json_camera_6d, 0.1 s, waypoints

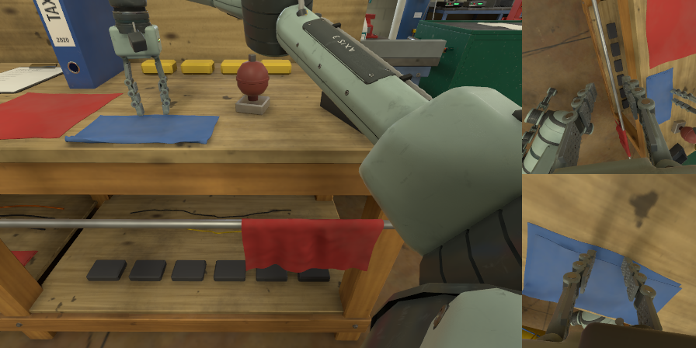R -252 -158 604, -1 82 57, 98 -9 16, 44. L -484 -97 241, 0 57 82, 1 -82 57, 44. Camera 1107, 0 -82 -58
{"right": {"position": [-0.252, -0.158, 0.604], "rotation": [-0.186, -0.560, 0.807, 0.982, -0.095, 0.161], "gripper": 0.044}, "left": {"position": [-0.484, -0.097, 0.241], "rotation": [-1.000, -0.009, 0.004, 0.010, -0.822, 0.569], "gripper": 0.044}}

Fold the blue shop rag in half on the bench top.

{"right": {"position": [-0.252, -0.152, 0.609], "rotation": [-0.187, -0.566, 0.803, 0.982, -0.095, 0.161], "gripper": 0.044}, "left": {"position": [-0.483, -0.097, 0.242], "rotation": [-1.000, -0.009, 0.006, 0.010, -0.824, 0.566], "gripper": 0.044}}
